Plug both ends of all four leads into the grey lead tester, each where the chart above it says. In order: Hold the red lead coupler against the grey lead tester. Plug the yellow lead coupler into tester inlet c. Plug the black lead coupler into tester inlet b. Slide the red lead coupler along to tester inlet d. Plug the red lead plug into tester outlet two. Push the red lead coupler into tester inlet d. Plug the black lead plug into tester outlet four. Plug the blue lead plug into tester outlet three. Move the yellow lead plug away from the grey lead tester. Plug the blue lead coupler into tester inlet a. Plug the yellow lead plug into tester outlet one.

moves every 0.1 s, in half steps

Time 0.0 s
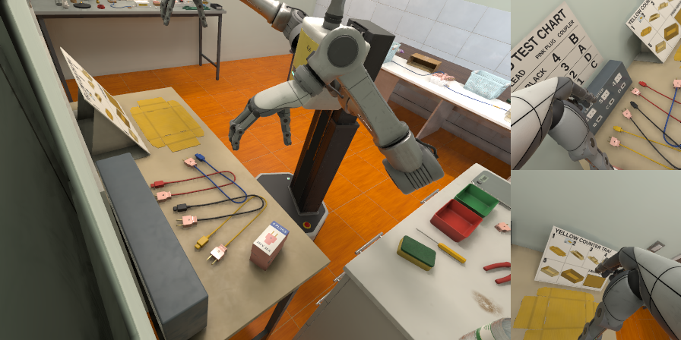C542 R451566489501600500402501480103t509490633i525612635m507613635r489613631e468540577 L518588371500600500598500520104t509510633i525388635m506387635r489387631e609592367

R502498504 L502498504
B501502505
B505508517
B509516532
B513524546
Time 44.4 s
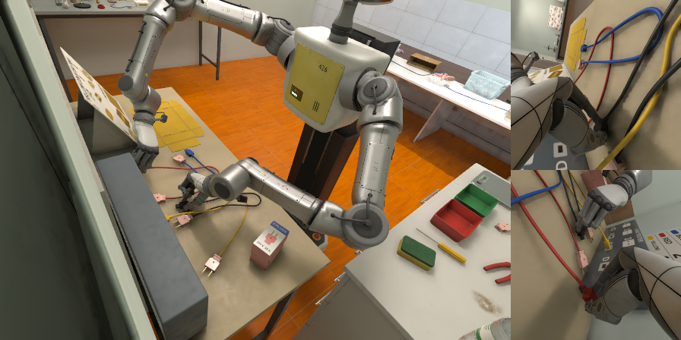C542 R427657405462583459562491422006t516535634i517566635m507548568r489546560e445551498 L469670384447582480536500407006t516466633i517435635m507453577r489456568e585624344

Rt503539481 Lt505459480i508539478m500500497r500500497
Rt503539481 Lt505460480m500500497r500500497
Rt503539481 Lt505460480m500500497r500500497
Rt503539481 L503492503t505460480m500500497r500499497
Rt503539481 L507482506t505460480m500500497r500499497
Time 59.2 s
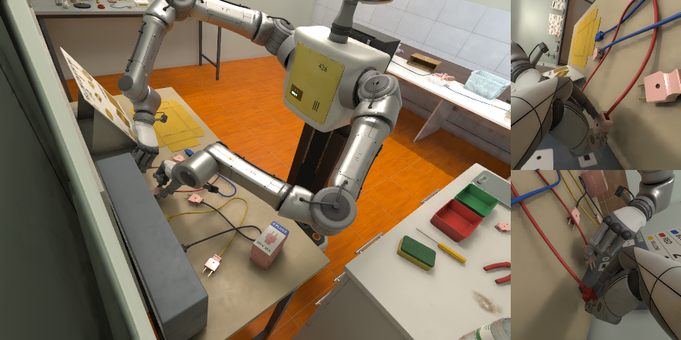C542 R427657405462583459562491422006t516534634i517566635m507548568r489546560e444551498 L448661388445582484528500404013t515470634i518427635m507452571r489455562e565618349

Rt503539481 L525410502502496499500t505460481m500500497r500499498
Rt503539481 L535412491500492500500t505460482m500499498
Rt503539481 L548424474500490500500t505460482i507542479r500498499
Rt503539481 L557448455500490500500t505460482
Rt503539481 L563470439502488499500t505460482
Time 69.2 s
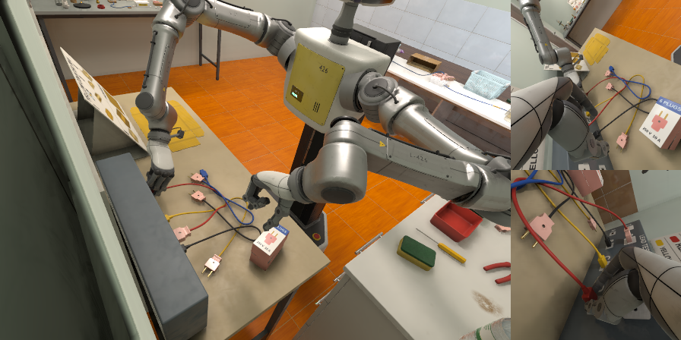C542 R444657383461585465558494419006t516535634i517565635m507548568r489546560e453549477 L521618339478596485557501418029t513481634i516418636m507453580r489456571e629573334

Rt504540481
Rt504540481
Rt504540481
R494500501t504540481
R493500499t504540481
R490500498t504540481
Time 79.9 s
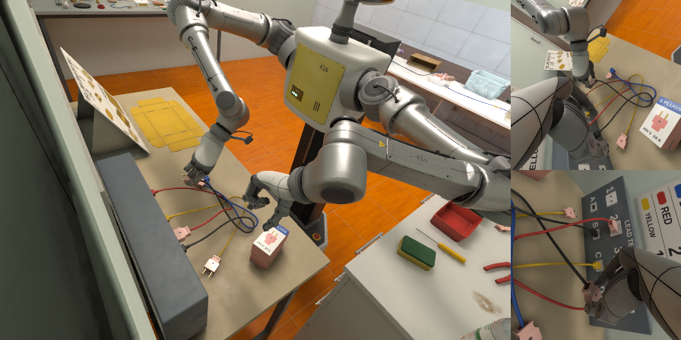C542 R472645391449585508487501401012t516533634i516575635m507549568r489547560e458548469 L521618339478596485557501418029t513481634i516418636m507453580r489456571e629573334

R468482508499462503500t506543479
R468484506499464503500t505543479
R468484506499464503500t505543479
R468482506499464503500t505543479
R466484508499464503500t505543479
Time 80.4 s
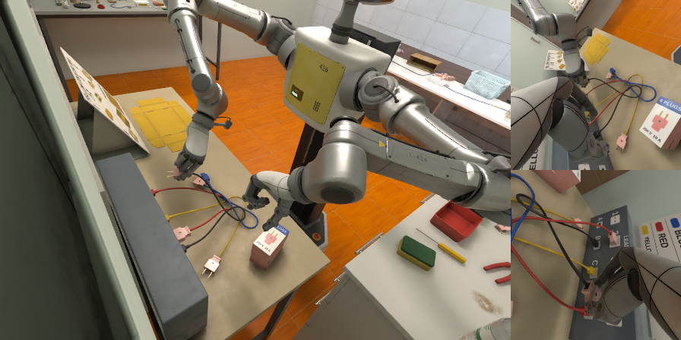C542 R463641391446584488522501403012t516533634i516575635m507549568r489547560e453542483 L521618339478596485557501418029t513481634i516418636m507453580r489456571e629573334

R468486508498462501500t505543479
R469490505498462501500t505542479
R469494499498466501500t505542479
R468500492498470501500t505542479e531462471
R466504487498476501500t505542479e534470459
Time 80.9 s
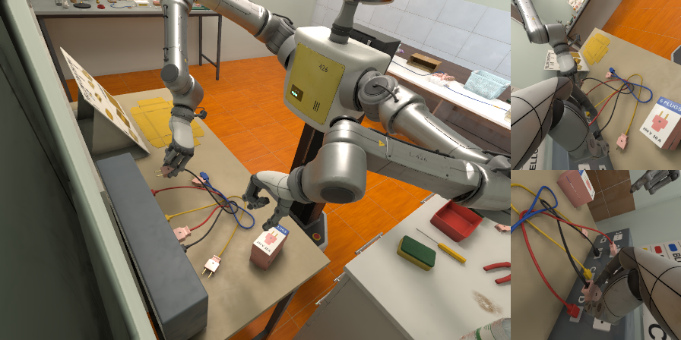C542 R456639391451582471551500414012t516534634i515576635m507549568r489547560e455534486 L521618339478596485557501418029t513481634i516418636m507453580r489456571e629573334

R469506485501486502500t505542479e526488460
R475508487t505542479
R484504494t505542479
Rt505542479
Rt505542479
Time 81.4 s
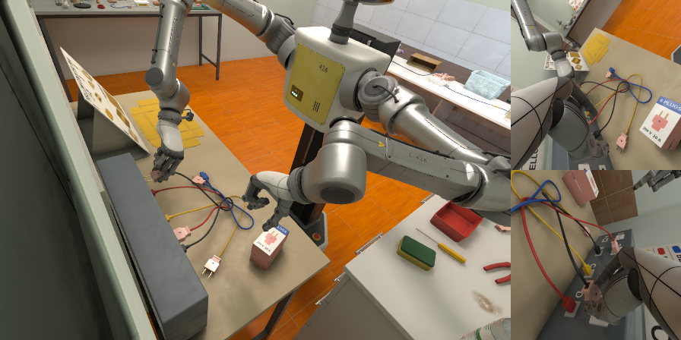C542 R449641387453582467558501419012t516534634i515576635m507549568r489547560e458533481 L521618339478596485557501418029t513481634i516418636m507453580r489456571e629573334

Rt505542479
Rt505542479
Rt505542479
Rt505542479
Rt505542479
Rt505542479
Rt505542479
Rt505542479
Rt505542479
R500498504499498498500t505542479
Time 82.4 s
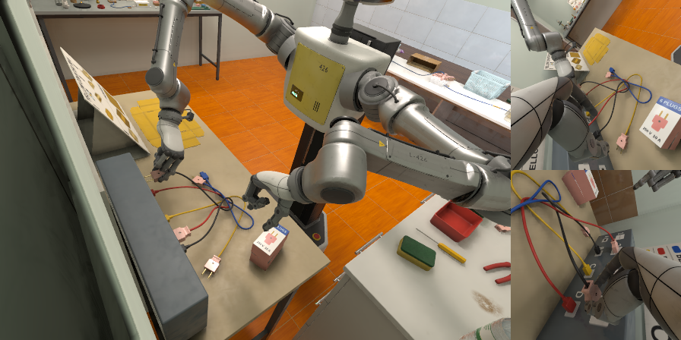C542 R449641387453582467558501419012t516534634i515576635m507549568r489547560e458533481 L521618339478596485557501418029t513481634i516418636m507453580r489456571e629573334

R495496504501498497500t505542479
R491496504t505542479
R491496504502500499500t505542479
R492498501t505542479
R493498499t505542479
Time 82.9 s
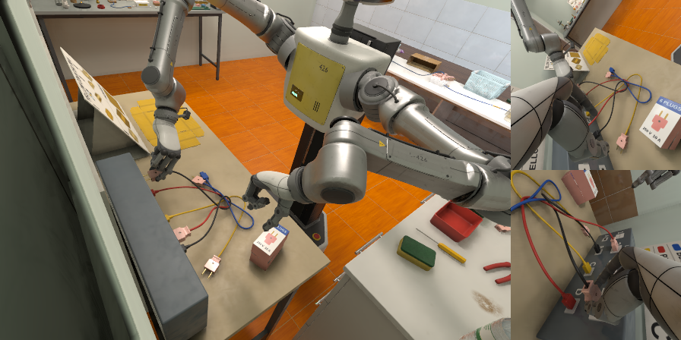C542 R447640387454583468559501419012t516534634i515576635m507549568r489547560e461531478 L521618339478596485557501418029t513481634i516418636m507453580r489456571e629573334

R493498499t505542479
R493498499t505542479
R493498499t505542479
R495498498t505542479
R495498498t505542479
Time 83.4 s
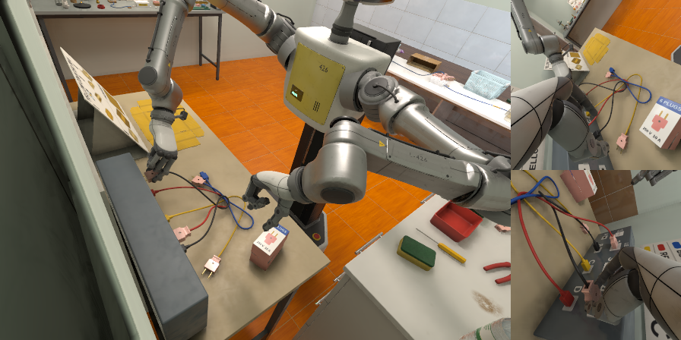C542 R445640386454583468559501419012t516534634i515576635m507549568r489547560e462530476 L521618339478596485557501418029t513481634i516418636m507453580r489456571e629573334

Rt505542479
R499498503t505542479
Rt505542479
Rt505542479
R498498501t505542479
R494498496t505542479
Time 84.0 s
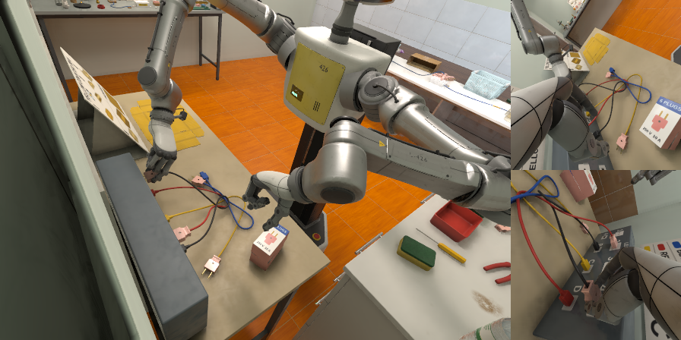C542 R445640385454583468559501419012t516534634i516576635m507549568r489547560e462531476 L521618339478596485557501418029t513481634i516418636m507453580r489456571e629573334

R490500493t505542479
R489500494t505542479
R489500494t504542479
R489500494t504542479
R488500492t504542479i508456480
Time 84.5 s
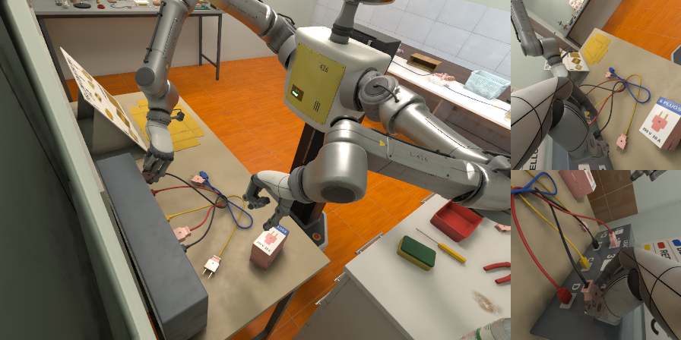C542 R443641384455583468559501419012t516534634i516576635m507549568r489547560e463531473 L521618339478596485557501418029t513481634i516418636m507453580r489456571e629573334

R485502491t504542479
Rt505542479
R492500497t505542479
R501500502t506542479
R504498505t506542479
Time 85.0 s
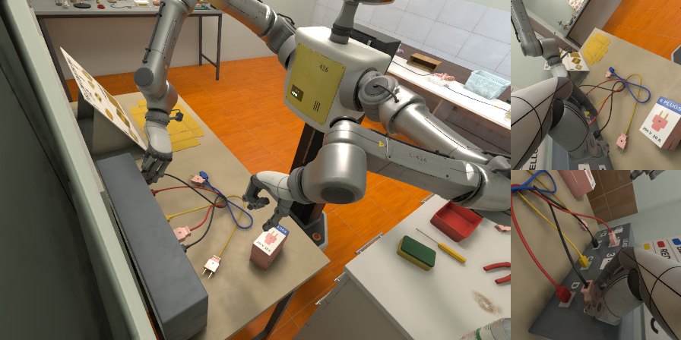C542 R442641383454583468559501419012t516534634i517576635m507549568r489547560e463531473 L521618339478596485557501418029t513481634i516418636m507453580r489456571e629573334

R504498505t505542479
Rt505542479
Rt505542479
Rt505542479
Rt505540481i507458482
Rt502521493i503478494 L496502511500504500500t500501500i500499500
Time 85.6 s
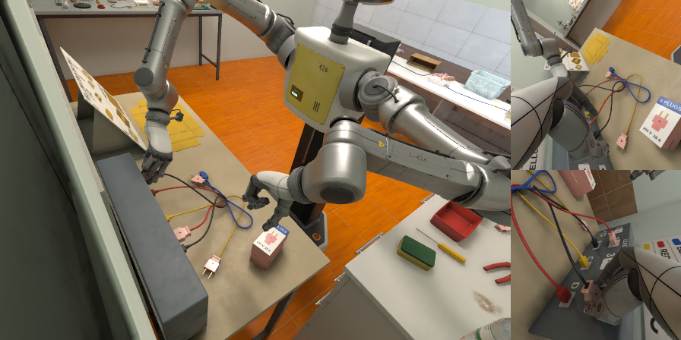C542 R443641384454583468559501419012t516534634i516576635m507549568r489547560e463531474 L521618339478596485557501418029t513481634i516418636m507453580r489456571e629573334

Rt500500499i501500500 L487510525498510501500
R505486506t500499500i501501500 L477518543497518503500
R509468511i500501500 L467524558498526505500t500501500i500499500
R508448527500504500500 L461530570496532506500
R503438551500512500500t500499500i500501500m500500501r500499501 L457532576497534508500
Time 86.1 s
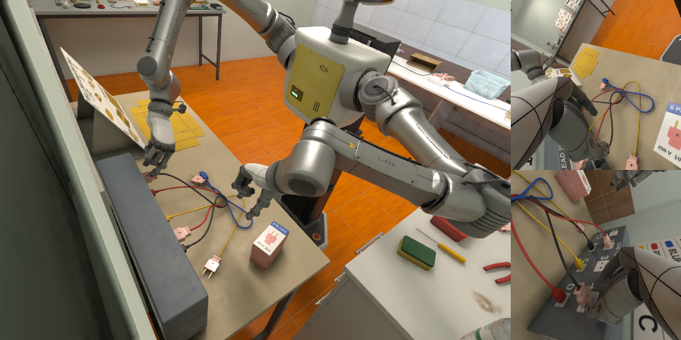C542 R444633387453583469557501418014t516532634i516577635m507549568r489547560e465525476 L512625353471595489537500407031t513482634i516416636m507453580r489456571e620580332

R496444574500520500500t499491500i500505500m500499506r500498505 L455534577497536508500
R490456590500524500500t498487500i500509500r500499506 L456534574497536508500
R487464598500528500500m500500506r500499506 L456534574499534507500
R484468601502528499500i500503500m500500506r500499506 L455536577499534507500
R485468603502528499500m500499506 L455534577500536509500
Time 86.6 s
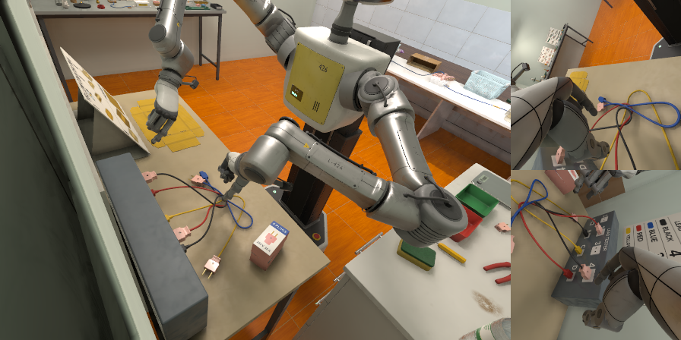C542 R441621412447583480536501407031t513519634i516586635m507548577r489544569e461516502 L499635374462593499504500400031t513482634i516416636m507453580r489456571e602594332

R485466605502530499500i500498500r500499503e502476589 L457534571500536509500e422540513
R486472607502530499500i500497500e506482587 L456536572500534509500e420538516
R487480604503530501500e505492585 L454536573501534508500e416540522
R485486603503532501500e504498583 L451538577501534506500e415540529
R481488605502532499500e509498584 L448540580501530506500e412538535
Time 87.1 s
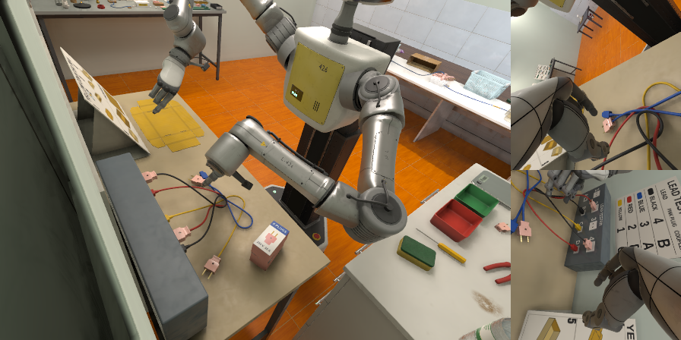C542 R436615441444583496508501400029t513519634i516583635m507547580r489543571e461513530 L485645394458590513471500404031t513482634i516416636m507453580r489456571e580605337

R483488604500532500500e512504587 L452538578501526506500
R484486601501532502500e507526600 L459534571501522506500
R484486601503530501500e504548612 L468526556502516504500
R483488604502530499500e506564618 L478518540502512504500
R483490600502530499500e513568608 L488510523
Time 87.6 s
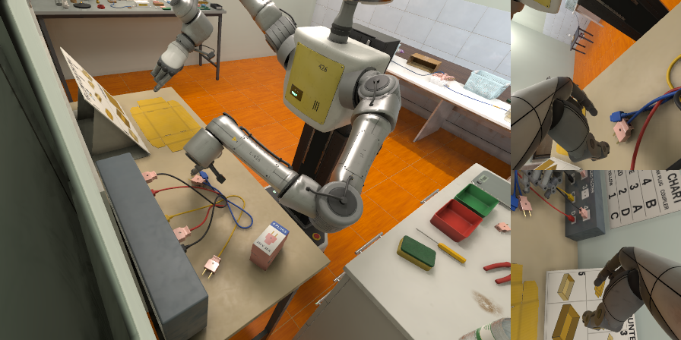C542 R432612470445583511481500402029t513519634i516583635m507547580r489543571e464523561 L475653410458588522455500411031t513482634i516416636m507453580r489456571e563612346

R485490590503528501500e520560590 L497504508
R490490570503522501500e518548566
R494490551503516501500e515532544
R496494530502510499500 L504498498
hold
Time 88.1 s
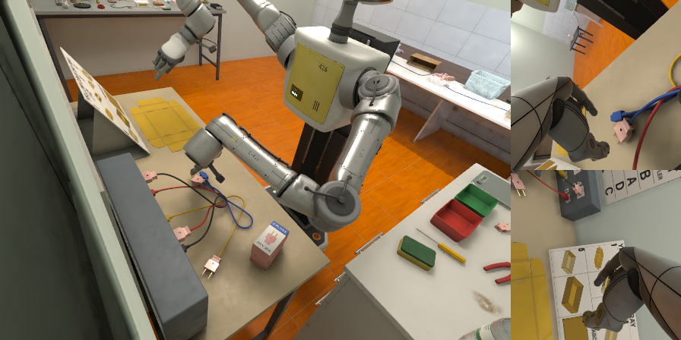C542 R429611485448583519466501406029t513519634i516583635m507547580r489543571e470535579 L475654411457588521455500411031t513482634i516416636m507453580r489456571e563612347

R501498502
hold
hold
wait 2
R504494498 L504498498
hold
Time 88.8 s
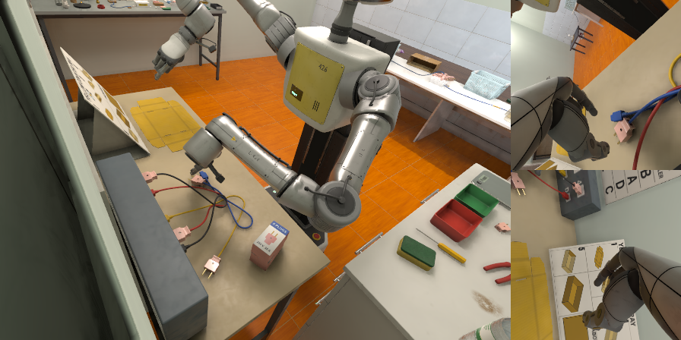C542 R429610485448583520466501406029t513519634i516583635m507547580r489543571e470535580 L475654411457588521455500411031t513482634i516416636m507453580r489456571e563612347

L504498498
hold
hold
L491510504t500498500i500502500
L478524510t500495499i500505499
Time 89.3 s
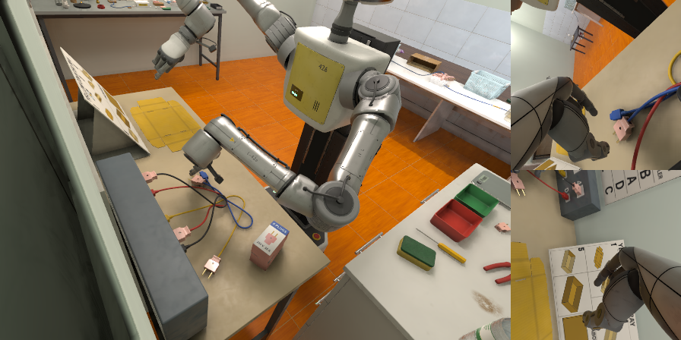C542 R429610485448583520466501406029t513519634i516583635m507547580r489543571e470535580 L474654411457588521455500411031t513482634i516417636m507453580r489456571e562613347

L467538519t501484498i501515498m500500498r500500497
L461546522t500499500i500501500m499500500r499500500
L472548517499500503500m500500501r500500501
L488542508
L503534501
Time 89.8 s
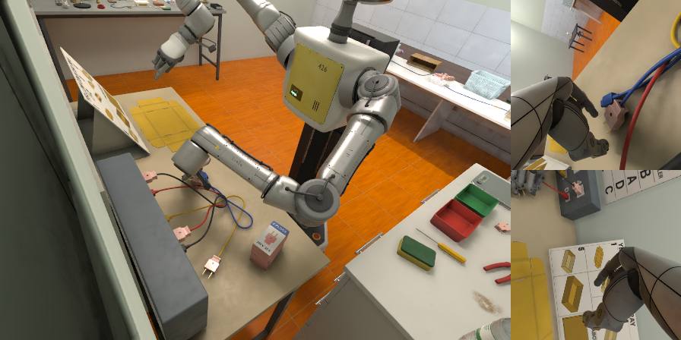C542 R429610485448583520466501406029t513519634i516583635m507547580r489543571e470535579 L466668415457588522455500411026t514479634i516420635m507453580r489456572e555619354

L510524498
R504498498 L517512495
L523502492
L524500489500500500500
L523500488
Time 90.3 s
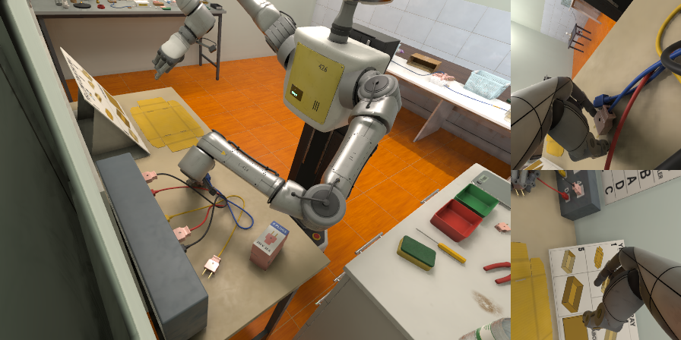C542 R429610484448583520466501406029t513519634i516583635m507547580r489543571e470535579 L471670413457587522455500411027t514479634i516419635m507453580r489456572e560621353

L523500488
L521500488
Li501500500
L505500498
hold
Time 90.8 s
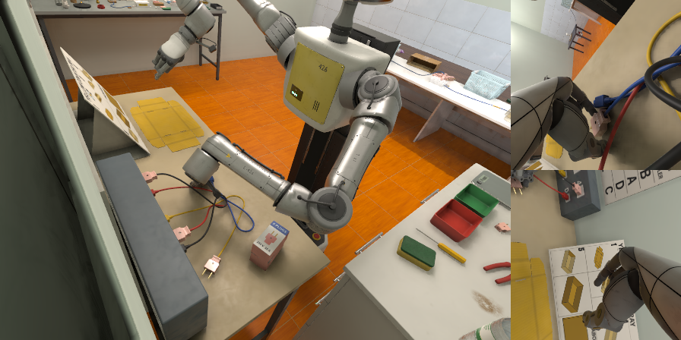C542 R429610484448583520466501406029t513519634i516583635m507547580r489543571e470535579 L473670411457587522455500411027t514479634i516419635m507453580r489456572e563621351

hold
hold
L504496500
L504494500
hold
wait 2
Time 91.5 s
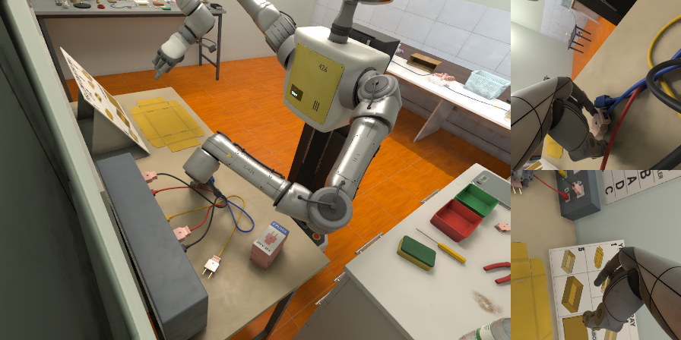C542 R429610484448583520466501406029t513519634i516583635m507547580r489543571e470535579 L474669411457588522455500411027t514479634i517419635m507453580r489456572e563621351

L505496502
L510496507
hold
hold
hold
Lt501497500i500503500
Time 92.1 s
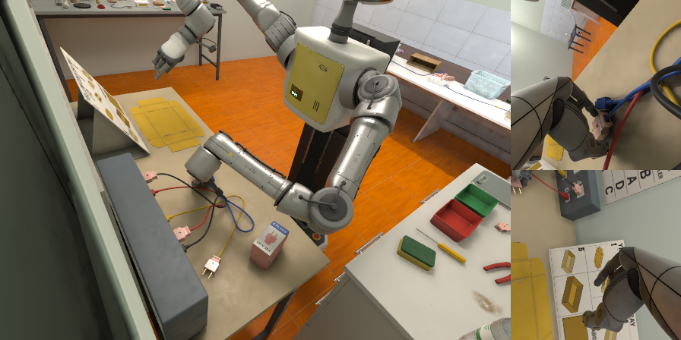C542 R429610484448583520466501406029t513519634i516583635m507547580r489543571e470535579 L475669412457588522455500411027t514479634i517419635m507453580r489456572e564621351

Lt501495500i500504500
Li500504500
Lt501496500i500504500
Lt501496500i500504500
Li500504500
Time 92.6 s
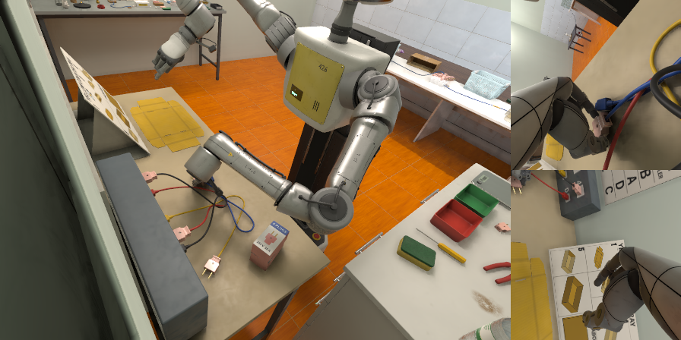C542 R429610484448583520466501406029t513519634i516583635m507547580r489543571e470535579 L475669412457588522455500411019t515474634i517423635m507453580r489456572e564621351

Lt501497500i500505500
Lt500501500i500501500
Lt501488497i502513497m500500498r500500498
Lt502476492i503524492m500500496r500500497
Lt503467488i504531488r500500497
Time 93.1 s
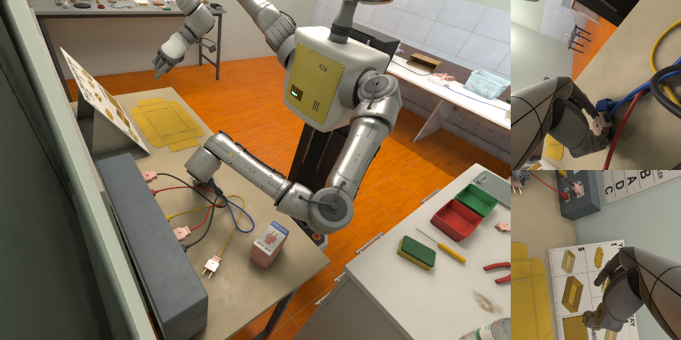C542 R429610484448583520466501406029t513519634i516583635m507547580r489543571e470535579 L475669412457588522455500411015t515471634i517427635m507453578r489456570e564621351

Lt503472490i504527490m500500497r500500497
Lt501480495i503520494m500500497r500500497
Lt501481495m500500497r500500497
Lt501481495m500500497r500500497
Lt501480494i503519494m500500497r500499497
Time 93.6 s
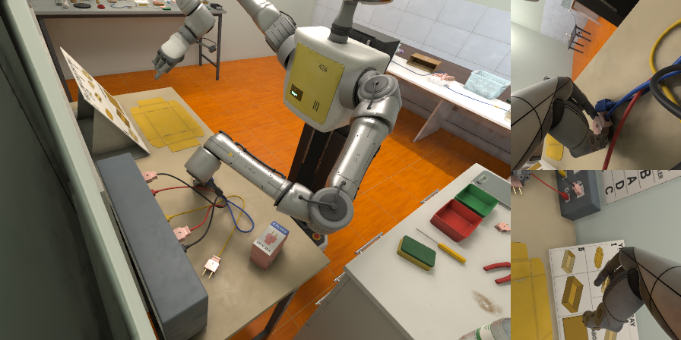C542 R429610484448583520466501406029t513519634i516583635m507547580r489543571e470535579 L475669412457588522455500411014t515471634i516427635m507453573r489456565e564621351

Lt501480494m500500497r500499497
L504492500t501480494m500500497r500499497
L504480500t501481494m500500497
L504464498t501481494m500499498r500499498
L503446501t501481494m500499498e492470488
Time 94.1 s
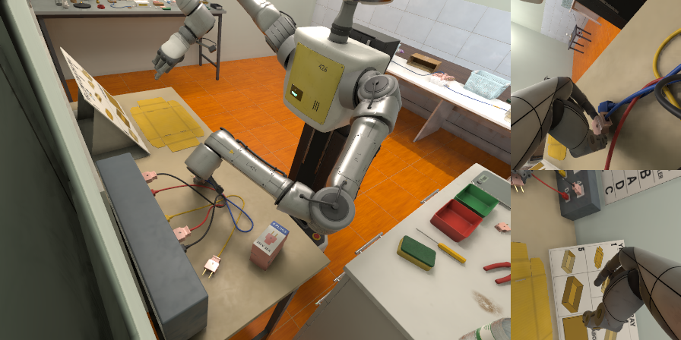C542 R429610484448583520466501406029t513519634i516583635m507547580r489543571e470535579 L475665412457588521455500411014t515471634i516427635m507453569r489455561e564619350

L503434501t501480494m500499499r499498499
L503428501t500480494
L504428498t500480494
L501426493500498500500t500481494
L502424486503490501500t500481494
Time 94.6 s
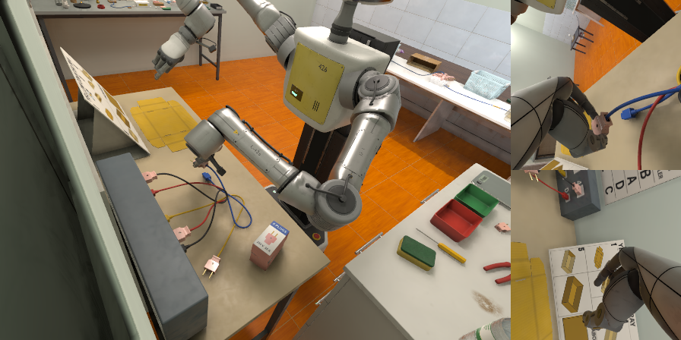C542 R429610484448583520466501406029t513519634i516583635m507547580r489543571e470535579 L475646412456588521456499410015t515471634i516427635m507452568r488453560e562609346

L501426473503480501500t500481494
L502438466503472503500t501478493i504522493
L501454462502468504500t500479494i504520494e536476477
L502470464502466504500t500478493i503522493e539482478
L503480468502466504500t500481495i503519494
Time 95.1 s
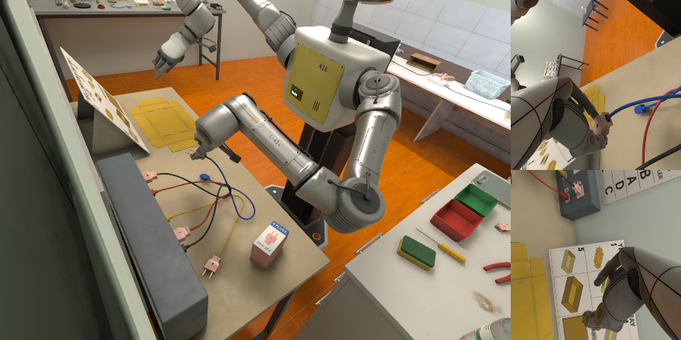C542 R429610484448583520466501406029t513519634i516583635m507547580r489543571e470535579 L475632403450586510481500402015t515471634i517427635m507452568r488453560e570602340

L507488471501466506500t500481495
L510492474501464506500t500481494
L513494475500464504500t500478493i502521493
L510492474500466504500t501474491i503526491
L510492474500466504500t500481494i502519494
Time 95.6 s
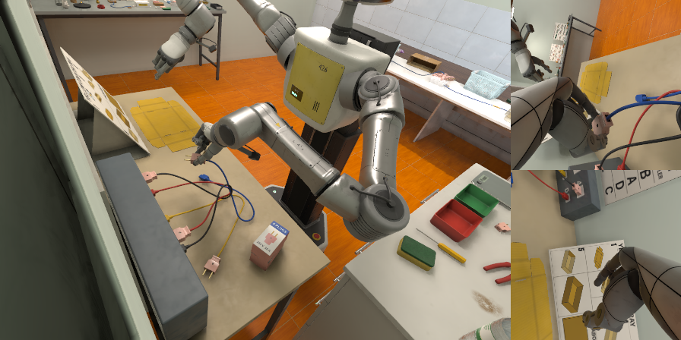C542 R429610484448583520466501406029t513519634i516583635m507547580r489543571e470535579 L477629394446584493514501401015t515471634i517427635m507452568r488453560e581602336

L508492474501466506500t500481494
L508496474499466507500t500479494i501521493
L508496473498464505500t501474492i503526491
L501502467498464505500t502470489i504530488
R503498501 L491514456498466505500t502466487i505533486
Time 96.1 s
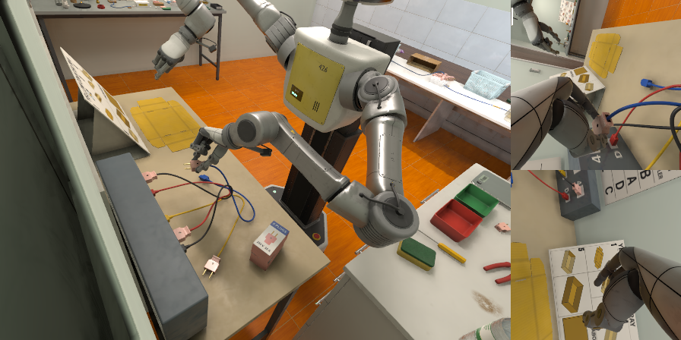C542 R429610484448583520466501406029t513519634i516583635m507547580r489543571e470535579 L478628386448582475546502411014t515470634i517428635m507452568r488453560e587607336

L481526443497468503500t503462484i506537483
L473536433497472503500t504458481i508540480
L469538435497478503500t504459481
L469534444498484501500t504459481
L472524458498490501500t504459481
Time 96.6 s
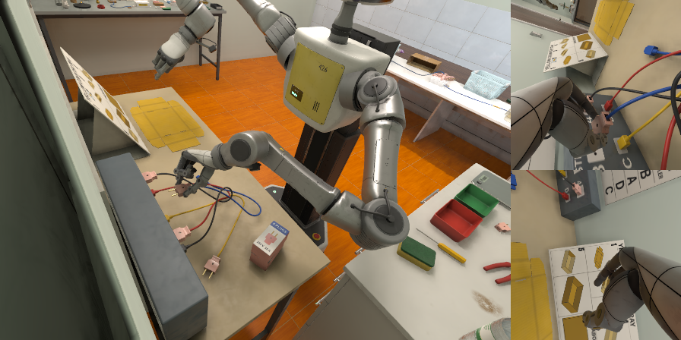C542 R429610484448583520466501406029t513519634i516583635m507547580r489543571e470535579 L472637370453580463564502423014t515469633i516427635m507452568r488453560e587614339

L476516471t504460482
L485508485t504460482
L495502494t502466486i506535485m500499499r500500499
Lt501474491i505528490m500499498
Lt499482495i503520494
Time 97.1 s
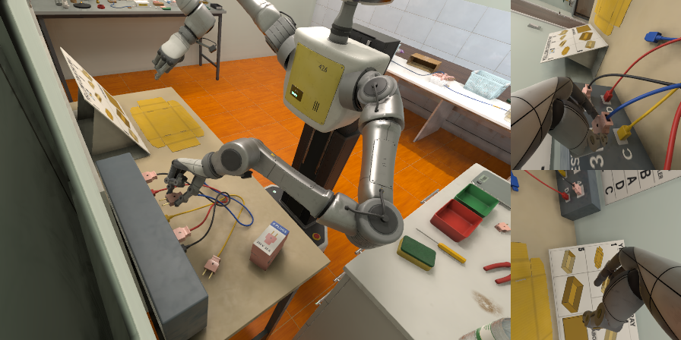C542 R429610484448583520466501406029t513519634i516583635m507547580r489543571e470535579 L467640365454580461567502425014t515470633i517427635m507451567r488453560e586615340

Lt499482495
Lt500481495i501519494m500500501
Lt500480494
Lt500480494r500500501
Lt500480494
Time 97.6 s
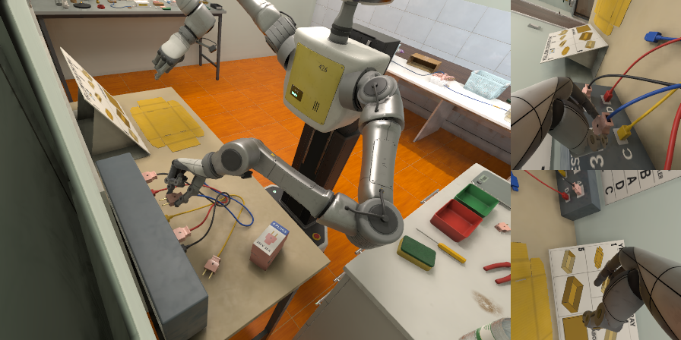C542 R429610484448583520466501406029t513519634i516583635m507547580r489543571e470535579 L467640365454580461567502425015t515471634i518428635m507451567r488453560e586615340

Lt500480494
Lt500480494
Lt500480494
L499498498504500498500t500480494
L496498495506500495500t500480494
L493498494508498492500t500480494
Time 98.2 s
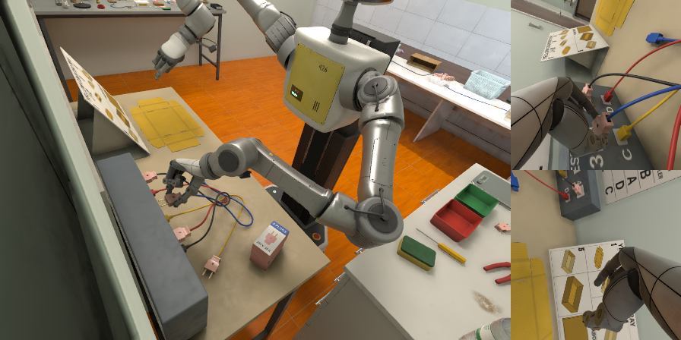C542 R429610484448583520466501406029t513519634i516583635m507547580r489543571e470535579 L466640364456582463567502426015t515471634i518428635m507451567r488453560e585614340

L493500494509498491500t501480494
L491498495508500492500t501480494
L493496494t501480494
L493498494t501480494
L493498494t501480494
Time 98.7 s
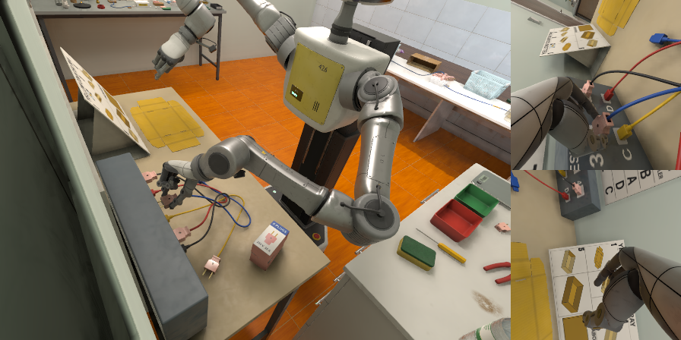C542 R429610484448583520466501406029t513519634i516583635m507547580r489543571e470535579 L463640363460586467567502426015t515471634i518428635m507451567r488453560e581612339

L493498494t501480494
L493498494t501479494i502520494
L494498496t501480494i502519494
Lt501477493i502522493
Lt502472491i503526491
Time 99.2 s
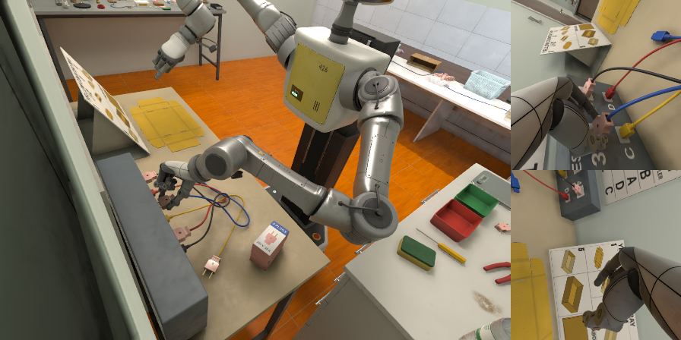C542 R430610484448583520466501406029t513519634i516583635m507547580r489543571e470535579 L462640362460586467567502426015t515471634i517428635m507451567r488453560e580611340

Lt503468488i504530488
Lt504463485i506535485
Lt504460482i507538482
Lt505458481i508540481
L498498496t505458481
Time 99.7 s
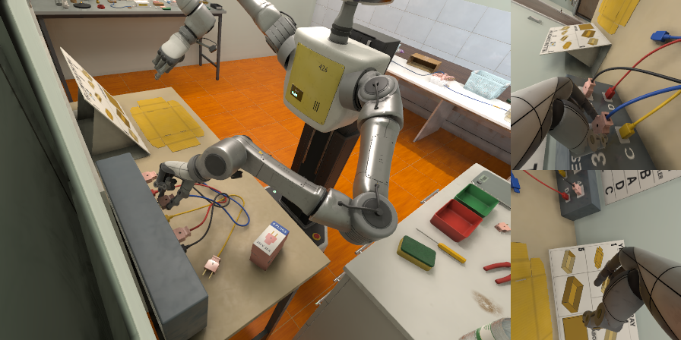C542 R429610484448583520466501406029t513519634i516583635m507547580r489543571e470535579 L462640362460586467567502426014t515470634i516428635m507451567r488453560e580611340

L495498494t504459481
L492498492t504459481i508540480
L491500491t504459481
L491500491t504459481
L491500489t504459481
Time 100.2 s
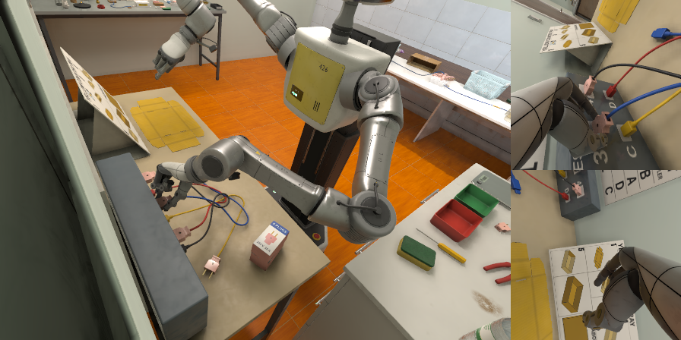C542 R430610485448583520466501406029t513519634i516583635m507547580r489543571e470535579 L461640361460586467567502426014t515470634i516428635m507451567r488453560e578611340

L488500488t504459481
L485502487t504459481
L490502491t504459481
L498500496t505458481i507539481
L501500497t505458481
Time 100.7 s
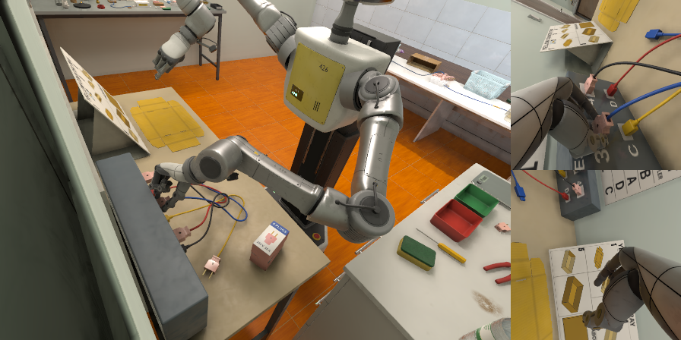C542 R429610484448583520466501406029t513519634i516583635m507547580r489543571e469535579 L460640360460586467567502426015t515471634i517429635m507451567r488453560e578611340

L504498500t505458481
L504498500t505458481
L504498500t505458481
Lt505458481
Lt505458481
Lt504462485i506536484
Lt501482495i502518495
Lt500501500i501500500
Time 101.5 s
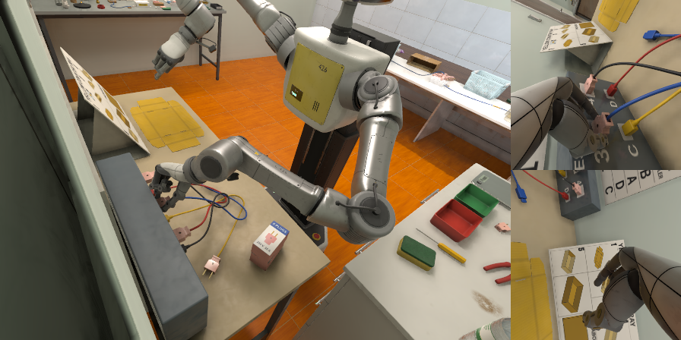C542 R429610484448583520466501406029t513519634i516583635m507547580r489543571e470535580 L460640360460585467567502426015t515471634i517428635m507451567r488453560e578611340

Li500499500
hold
Lt500500499i500500499
Lt500501500i500499500
Lt499506500i500495500m500501502r500501502
Lt498510500i500490500m500502507r500502505
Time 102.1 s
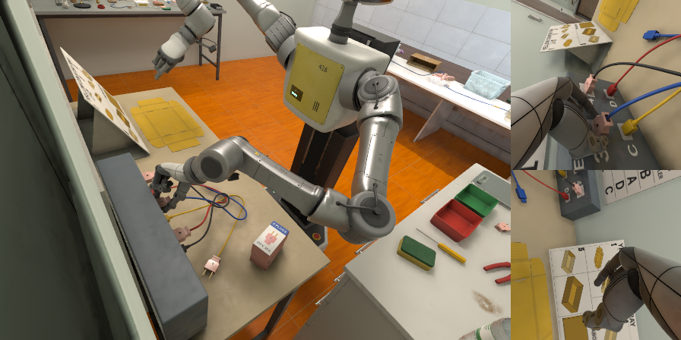C542 R429610484448583520466501406029t513519634i516583635m507547580r489543571e470535579 L460640360460586467567502426021t515474634i517424635m507451568r488453561e578611340

Li500489500m500502508r500501506
Li500494500m500501508r501501506
Li500499500m499500506r501501505
Li500502500r501502504
L506486504m500500503r500501503
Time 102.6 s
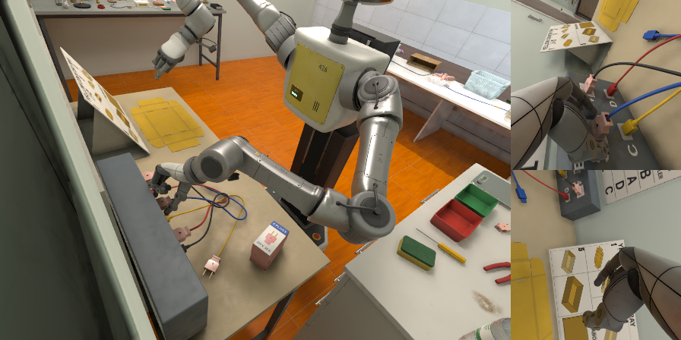C542 R429610484448583520466501406029t513519634i516583635m507547580r489543571e470535579 L460640360460586467567502426033t513483634i517415635m507453579r490456570e578611340

L514468507
L538458507502498499500m500500501
L567462508501494497500
L588476500503490497500
L598494489505488496500
